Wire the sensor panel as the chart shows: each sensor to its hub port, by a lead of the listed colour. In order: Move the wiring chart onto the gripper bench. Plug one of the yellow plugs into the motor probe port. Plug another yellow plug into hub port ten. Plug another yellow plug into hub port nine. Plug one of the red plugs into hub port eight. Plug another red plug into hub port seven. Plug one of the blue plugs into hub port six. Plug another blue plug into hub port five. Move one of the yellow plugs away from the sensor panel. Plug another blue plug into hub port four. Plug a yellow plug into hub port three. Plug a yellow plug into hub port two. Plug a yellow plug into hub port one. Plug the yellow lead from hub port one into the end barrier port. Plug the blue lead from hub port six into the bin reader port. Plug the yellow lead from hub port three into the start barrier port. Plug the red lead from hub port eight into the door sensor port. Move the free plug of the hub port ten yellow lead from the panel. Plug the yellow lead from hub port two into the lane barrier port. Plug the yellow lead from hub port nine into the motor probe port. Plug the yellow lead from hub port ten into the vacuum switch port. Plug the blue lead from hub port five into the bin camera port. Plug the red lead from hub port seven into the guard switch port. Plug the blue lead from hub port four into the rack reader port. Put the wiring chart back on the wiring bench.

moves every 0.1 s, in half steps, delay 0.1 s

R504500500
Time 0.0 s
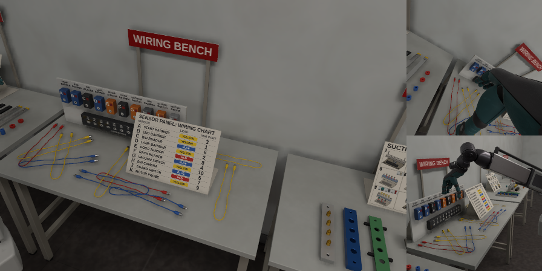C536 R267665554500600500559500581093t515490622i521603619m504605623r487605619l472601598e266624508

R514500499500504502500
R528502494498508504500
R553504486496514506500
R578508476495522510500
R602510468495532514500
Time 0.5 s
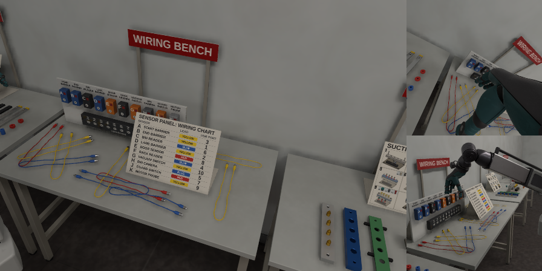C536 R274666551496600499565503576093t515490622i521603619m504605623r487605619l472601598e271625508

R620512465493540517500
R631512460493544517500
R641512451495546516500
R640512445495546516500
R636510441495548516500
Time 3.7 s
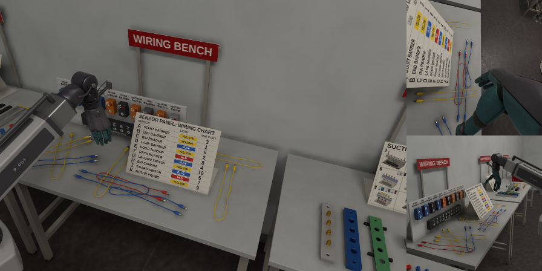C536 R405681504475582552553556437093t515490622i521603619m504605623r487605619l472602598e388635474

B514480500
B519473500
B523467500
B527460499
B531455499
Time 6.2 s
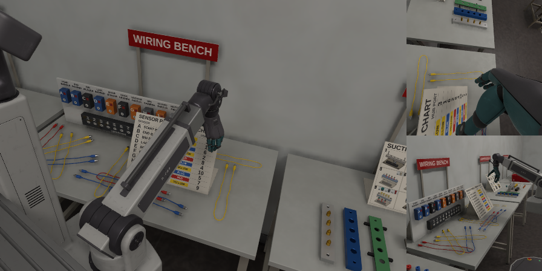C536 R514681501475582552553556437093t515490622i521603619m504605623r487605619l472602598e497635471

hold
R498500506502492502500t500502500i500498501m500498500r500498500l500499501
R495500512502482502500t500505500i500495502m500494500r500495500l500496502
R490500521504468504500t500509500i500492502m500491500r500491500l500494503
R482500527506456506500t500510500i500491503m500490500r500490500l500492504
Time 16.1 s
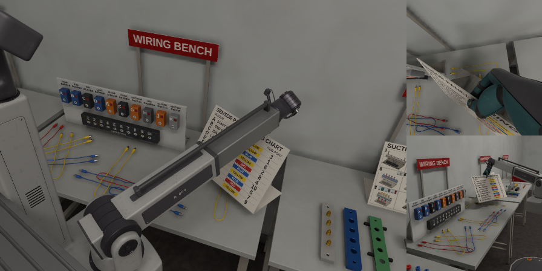C536 R556684517416555493539568561000t515540622i520552620m503552622r487550619l472564608e569645485

R578496466500546500500
R573496464500546500500l499500500
R571498462498546500500
R571502462498546498500
R573502464500546498500
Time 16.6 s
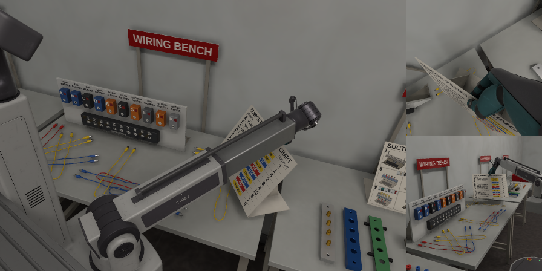C536 R578683509421554528561569539000t515540622i520552620m505552622r487550619l472559607e580644468

R580502466500546500500
R586504465500544500500
R590508469500540500500
R588516475498532500500
R581524482498524500500
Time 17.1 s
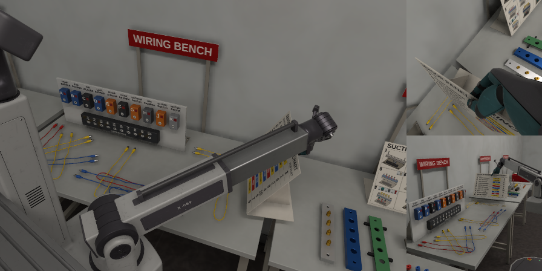C536 R601685501439555557572569512000t515540622i520552620m505552622r487550619l472560608e588645455

R567534487500516500500
R551542490500510500500
R532546494500506500500
R514546495
R504540500
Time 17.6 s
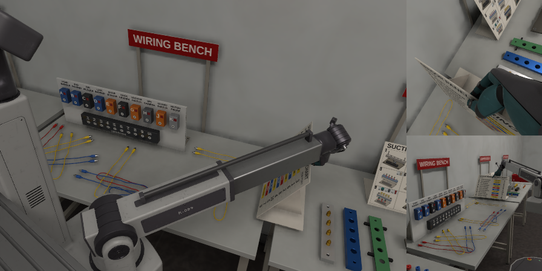C536 R617694497447555565573569501000t515540622i520552620m505552622r487550619l472560608e599653452

R502530502
R500522502
R500514500
Rr501498499l501501500
hold
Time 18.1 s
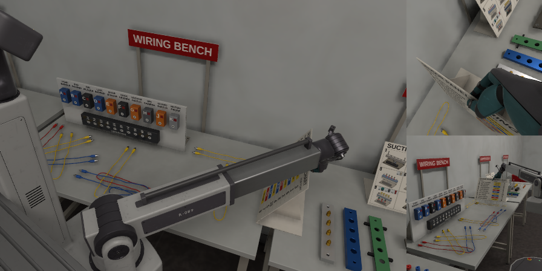C536 R618702497447555565573568501000t516539622i520551620m505551622r487549619l472560608e600660452

hold
R502500502
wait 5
Rr500499500
hold
hold
R500502502t500517493i500491497m500496498
R500508502t501500500i500499500m500499500r500500499
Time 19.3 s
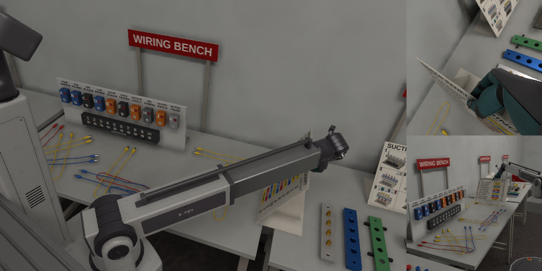C536 R618702497447555565573568501000t516539622i520551620m505551622r488550620l473561608e600660452

R500510504t500499500i500501500m500501500r500501500l500501500
hold
Rt499501499i500502501m500502500r500502500l500502500
Ri500502500m500502500r500502500l500502500
Rt500497499i500505501m500506500r500506500l500505500
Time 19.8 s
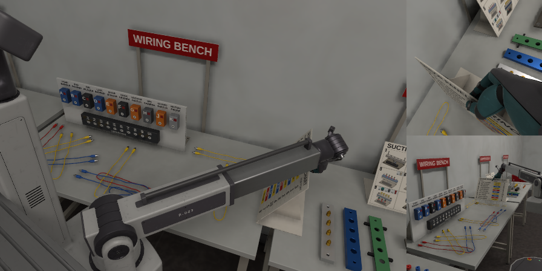C536 R618703497447555565573569501002t516535623i520553620m505553622r488551619l473562608e600661452

Rt499494499i500510502m500510501r500512500l500508500
Rt499490499i500513502m499511500r500518501l500511500
Rt499493500i501510501m499510500r500512500l500508500
Rt500497500m499506500l500504500
hold
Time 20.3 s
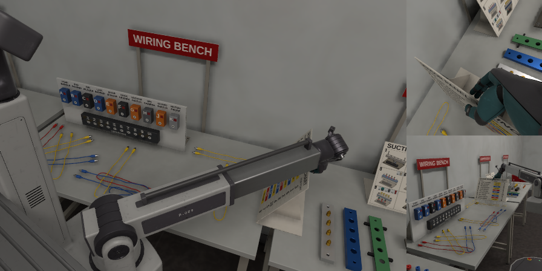C536 R618703497447555565573569501025t515526622i520566623m504566622r488568620l473574608e600661452

Rt500499500i500503500m500503500r500502500l500501500
Rt500497500i500505500m500504500r500504500l500503500
Rl500502500
Rl500499500
R504494500
R510484497l500498500
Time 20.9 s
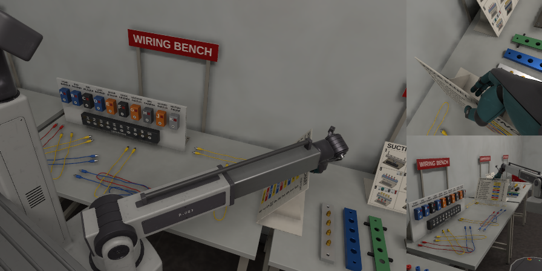C536 R618703497447555565573569501033t515524621i521572623m504571623r488572619l472575608e600661452

R516472495
R520460494
R512450497
R494442502
R477440508
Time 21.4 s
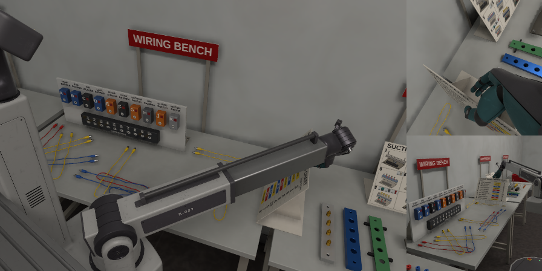C536 R622693496447555565573569501033t515524622i521572623m504571623r488572619l472574607e603653451

R463446511
R463456513
R471472510
R483484507
R492494503
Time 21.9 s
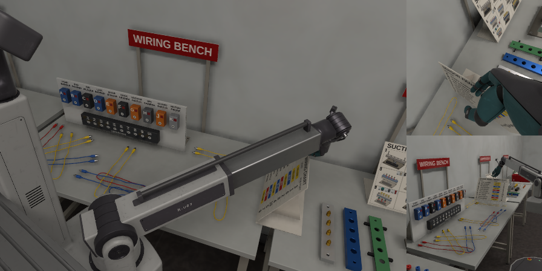C536 R613681499447555565573569501033t515524622i521572623m504572623r488573619l472574607e596642453

hold
hold
R502500502
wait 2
R498500502
hold
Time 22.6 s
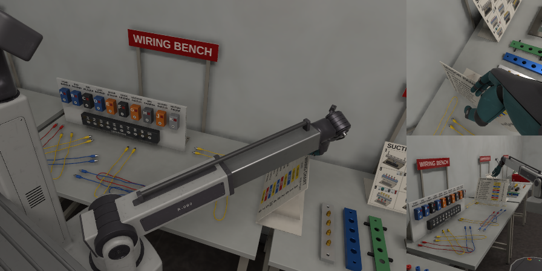C536 R613681499447555565573569501033t515524622i521572623m504572623r488573619l472574607e595642453

hold
R500500502
hold
Rl500499500
Rt500496501i500505500m500497499r500499500
Rt500486502i498515500m500485492r500490497l501495500
Rt500477502i496525498m501472479r501474485l504479496
Rt500475500i495525496m502470469r503464469l508465482
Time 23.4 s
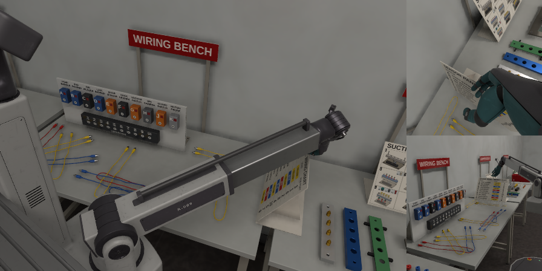C536 R613681499447555565573569501041t515516623i520581623m504562618r488567618l473571607e595642454

Rt500478499i496517496m501483477r503472467l508468471
Rt500487498m501492488r502485477l505481472
Rm501497493l502494481
Rr500499497l502498491
R498502502t500501500i500498501m500499496r500499495l502498494
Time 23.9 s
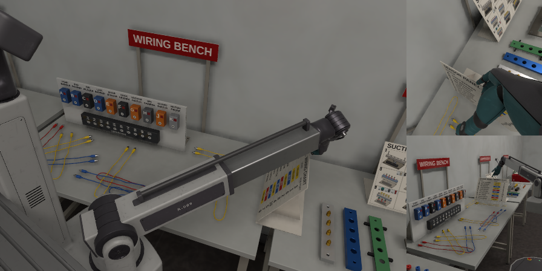C536 R613681499447555565573569501064t515491622i515603619m506537590r491533583l480534576e595642454

R487506507498502498500t500505500i500495502
R469510514494504498500t500508500i500492502
R444516524490504499500t500510500i500491502
R420522532486506497500t500510499i500491500
R399532540482508495500t500511494i500491495
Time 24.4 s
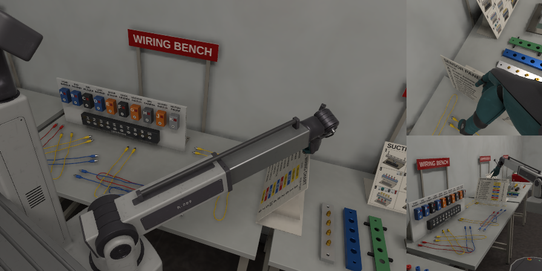C536 R604684503450559563573568496051t515499622i515594621m506537587r491532579l482532571e588643457

R383538545480508496500t500511488i500491490
R375540546479508494500t501509487i501490486
R371538544479508494500t501509489i501490488
R371538546481508493500t501509493i501490493
R371538548483506493500t501510495i501490497
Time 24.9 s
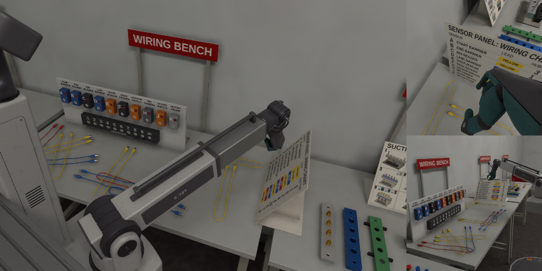C536 R572694514459572555576561478026t516516607i516578606m506537587r491532579l482532571e554647472

R374540550483506493500t501510498i501494500
R374540552483504493500t501504499i501495500
R375540548485504491500t500504500
R375538542487504491500t500501500
R369538540487502491500t500499500
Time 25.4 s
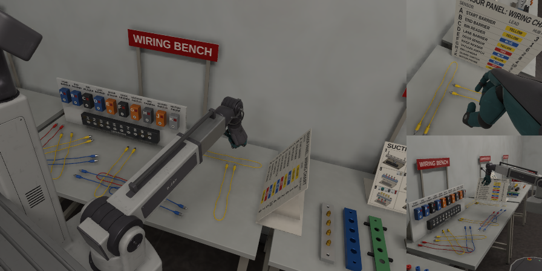C536 R537705526468583546579550465012t517526604i518569605m506536587r491532579l482532571e519655488

R365538543487500491500t500501499i500495498m500499499r500499498l501500499
R365542541489500489500t500500499i500499500m501500500r500499499l501500500
R365546541491500489500t500502499i500498499m500500499
R367544542493498487500t500501501i499502501m500501501
R371542544493498487500
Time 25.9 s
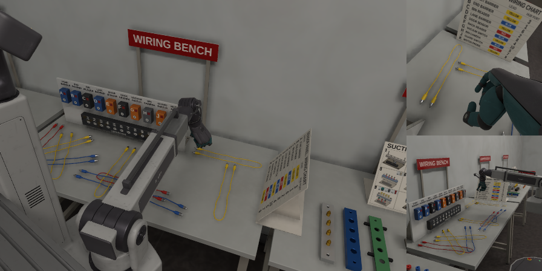C536 R501717536478590538584537460009t517527603i518567605m506536586r491531578l482532570e483664500

R371538540495498486500i500501500
R368534536495496486500
R366536535497496486500
R366542535499496486500t500499499
R366542537501496484500
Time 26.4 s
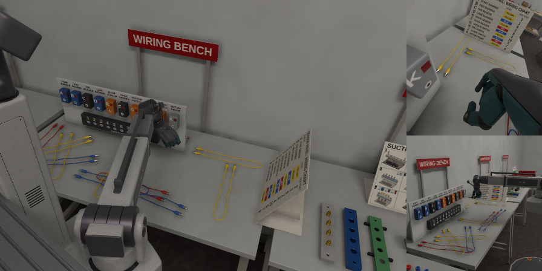C536 R465727546491594534589522461009t517528605i518568605m506537587r491531579l482532570e447675511

R367540539503494484500
R368542534503494484500
R372544530505494486500
R378544530507494485500
R386542527507494485500
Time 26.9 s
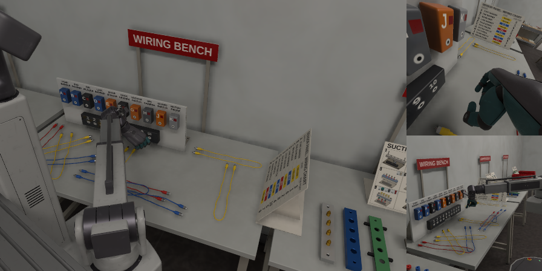C536 R430739555505593537594508466010t517527604i518568605m506537587r491531579l482532570e410688518

R404536524505494488500
R423528518505494492500
R447516512506496494500
R467510509
R484504505
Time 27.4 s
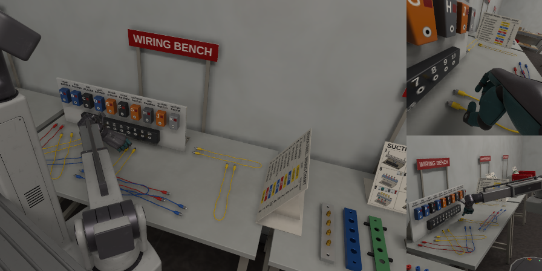C536 R408747560513590542595500470010t517527604i518568605m506537587r491531579l482532570e385699521

R496500502500498500500
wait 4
R504500500
hold
R504500500
hold
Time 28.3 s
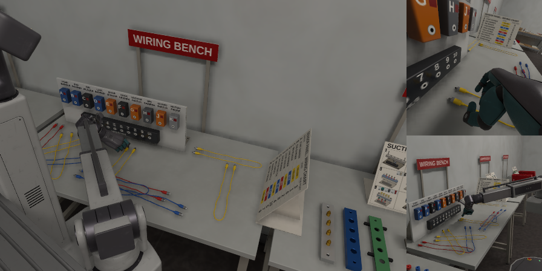C536 R406747560513590542596500470010t517527604i518568605m506537587r491531579l482532570e383700521

hold
R509512511
R514526523
R517542535
R515550539500498502500
R510550531
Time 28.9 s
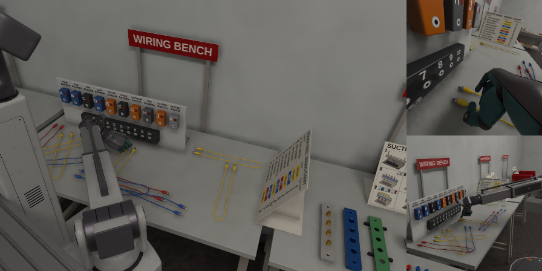C536 R409752565513590542596500470010t517527604i518568605m506537587r491531579l482532570e384705526

R508542519500498500500
R507532508
R504520504
R502510502
hold
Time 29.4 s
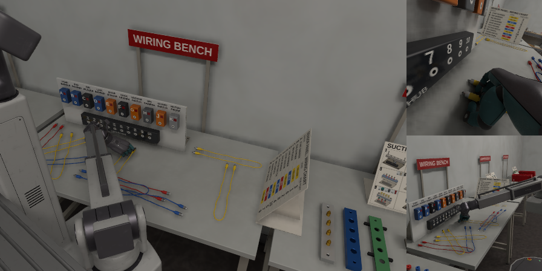C536 R410762569513590542596500472010t517527604i518568604m506537587r491531579l482532570e385714530

Rt500501500i499500501
Rt500504501i500497501
hold
Rt500504500i500496500
Rt500503500i501496500
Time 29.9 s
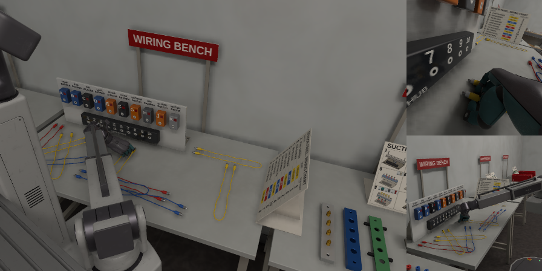C536 R410762569513590542596500472006t518530604i518565604m506537587r491531579l482532570e385714530

Ri501496500
Rt500502501i501496500
R502500500t499502501i500496500
R504498500t499503500i500496499
R504492502t499500500i500499500
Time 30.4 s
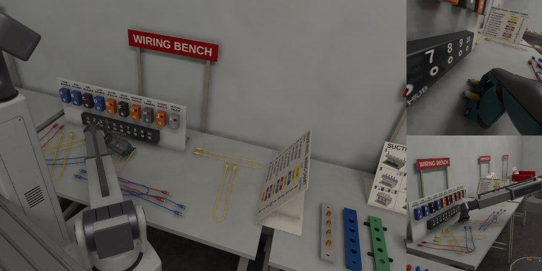C536 R410762570512590542596500472000t518533604i519560604m506537587r491531579l482532570e385714530

R502484502t500502498i500498498m500499498r500500497l501500499
R502474500m500498496r501499496l502499496
R502466500t501503499i501497499m500498496
R502456498m500498496r500499496l501499497
R502450498m500498496r500499496l501500498
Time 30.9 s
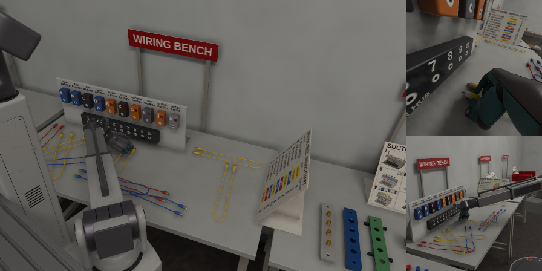C536 R410757570512590542596500472000t518534603i519559604m506535584r492530576l483531567e386709530

R502450500t500501499i500497498m500499496r500499496
R504458502
R504476502m500500498r500500497l500501499
hold
R502500500
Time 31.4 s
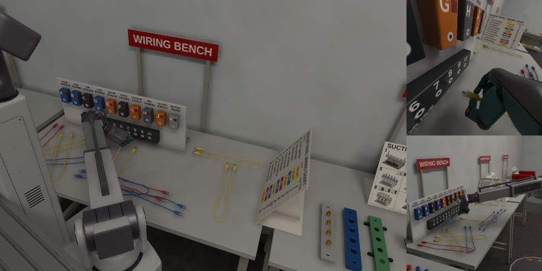C536 R410746569512590542596500472000t518535604i519559604m506534579r492530572l483531564e386700530

hold
hold
hold
R512488497
R525476492t500503498i501495497m500500498r500500497l501500499
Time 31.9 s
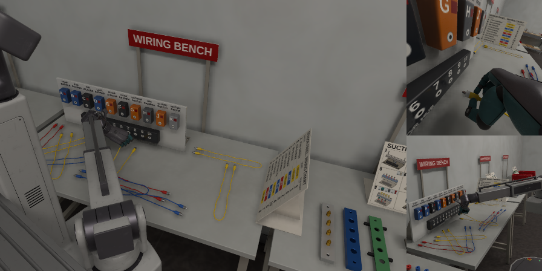C536 R410746569513590542596500472000t518535604i519559604m506534579r492530571l482531563e386700530

R543464481m500499496r500499496l501500497
R558456471498502502500t500504498i501494497m500499496r500499496l501500496
R578450466496502502500m500499496r500499496l501500497
R595448462494502502500m500499496r500500496l501500498
R609448453494502500500l501500498
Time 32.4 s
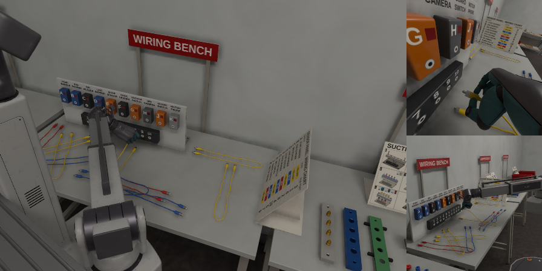C536 R422737564512590541596501471000t518535604i519559604m507533574r492529567l483531560e397691524

R612450447494502500500m500500497r499500497
R610452445494504500500t500505497i502493496
R610456447t500506496i502492495
R599464458496504500500t500507496i502491495r500500498
R586472469t500508495i501490494
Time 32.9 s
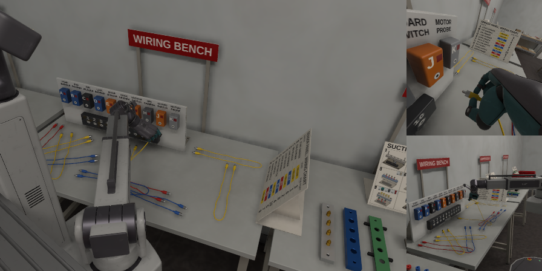C536 R451724550511592536595501469000t518536604i520559604m507532570r492529565l483531557e422679512

R562484493t500509495i501489494
R543494513498502498500t500506496i501492496m500500499
R524500524t500503498i501495498
R514502521
R509500511t500503497
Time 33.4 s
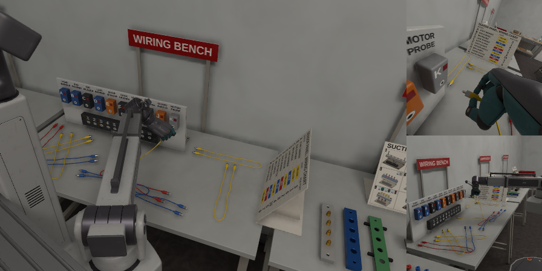C536 R466720549512593534595500467000t518536604i519559604m507533570r492529564l483531557e435675513

hold
hold
hold
hold
hold
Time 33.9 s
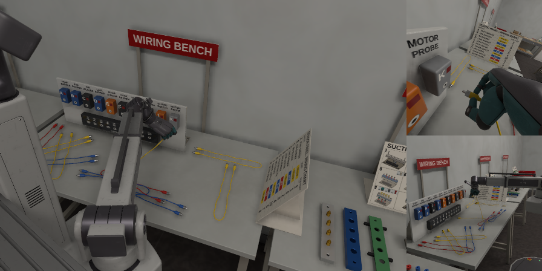C536 R467720551512593534595500467000t518536604i519559605m507533570r492529564l483531557e435675514

R500502500
hold
hold
hold
R507500517
